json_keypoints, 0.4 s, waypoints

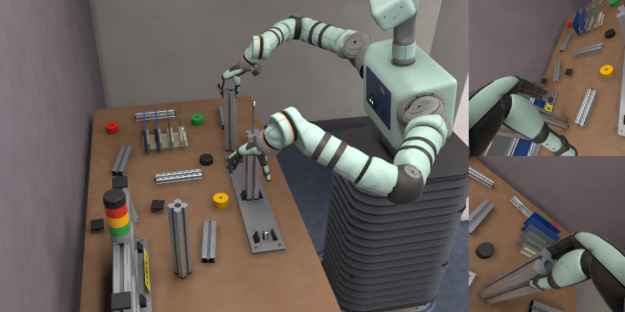R 515 -305 237, 0 0 -100, 94 -33 0, 30, tips 14 22 107, 20 65 107, 3 65 108. L 566 272 324, -1 -1 -100, -80 60 0, 81, tips 13 10 103, 18 -89 104, 3 -90 105. Base. Camera 799 1322 1142, -15 -80 -58, -98 18 0
{"right": {"points": [514.4, -305.1, 356.7, 491.5, -296.9, 236.6, 538.4, -313.5, 236.9], "thumb": [14.2, 22.3, 107.1], "index": [20.3, 64.8, 107.5], "middle": [2.8, 64.5, 108.2]}, "left": {"points": [566.9, 273.5, 444.3, 525.7, 302.3, 324.3, 606.1, 241.7, 324.3], "thumb": [12.7, 10.3, 103.3], "index": [17.8, -89.1, 104.3], "middle": [3.4, -89.5, 105.2]}, "base": [0.0, 0.0, 0.000]}

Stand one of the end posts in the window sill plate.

{"right": {"points": [514.2, -300.4, 380.3, 497.5, -294.9, 260.3, 530.7, -305.6, 260.3], "thumb": [13.8, 52.8, 97.7], "index": [18.8, 46.6, 104.2], "middle": [3.5, 47.8, 103.7]}, "left": {"points": [567.6, 273.1, 444.2, 526.3, 301.9, 324.2, 606.6, 241.3, 324.2]}, "base": [0.0, -0.1, 0.000]}
